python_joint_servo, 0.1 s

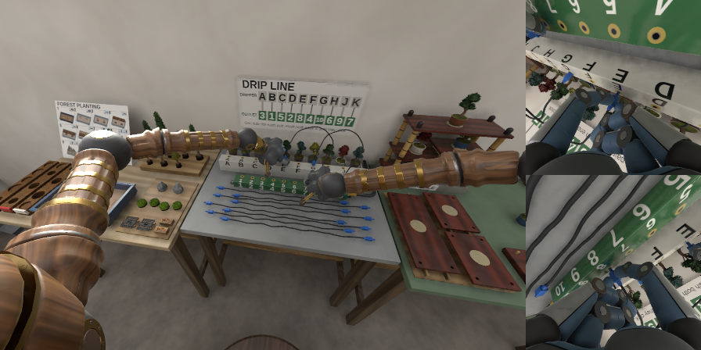R joints 36 98 -120 115 30 -61 105, 783 -129 60, 73 1 -69, 69 4 73, 0, tips 0 33 124, 15 1 176, 0 -29 67, -13 1 176. L joints 37 87 -103 91 68 -32 20, 885 35 97, 54 -49 -68, -45 52 -73, 0, tips 0 -32 123, 11 -1 174, 0 28 67, -17 -1 178. Torso joints 231. Base. Camera 119 14 700, 72 12 -68, 16 -99 0
right.servo_j([0.620, 1.711, -2.096, 2.006, 0.523, -1.069, 1.833])
right.gripper.move(0.000)
right.move_thumb(0.000, 0.033, 0.124)
right.move_index(0.015, 0.001, 0.176)
right.move_middle(0.000, -0.029, 0.067)
right.move_ring(-0.013, 0.001, 0.176)
left.servo_j([0.642, 1.512, -1.806, 1.581, 1.193, -0.552, 0.341])
left.gripper.move(0.000)
left.move_thumb(0.000, -0.032, 0.123)
left.move_index(0.011, -0.001, 0.174)
left.move_middle(0.000, 0.028, 0.067)
left.move_ring(-0.017, -0.001, 0.178)
torso.move(0.231)
base.move(0.000, 0.000, 0.000)

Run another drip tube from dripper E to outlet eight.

right.servo_j([0.620, 1.710, -2.096, 2.003, 0.524, -1.067, 1.831])
right.move_thumb(0.000, 0.034, 0.121)
right.move_index(0.010, 0.001, 0.173)
right.move_middle(0.001, 0.008, 0.026)
right.move_ring(-0.007, 0.000, 0.173)
left.servo_j([0.640, 1.510, -1.807, 1.578, 1.194, -0.552, 0.340])
left.move_thumb(0.000, -0.034, 0.119)
left.move_index(0.005, 0.000, 0.171)
left.move_middle(0.001, -0.008, 0.026)
left.move_ring(-0.008, 0.000, 0.173)
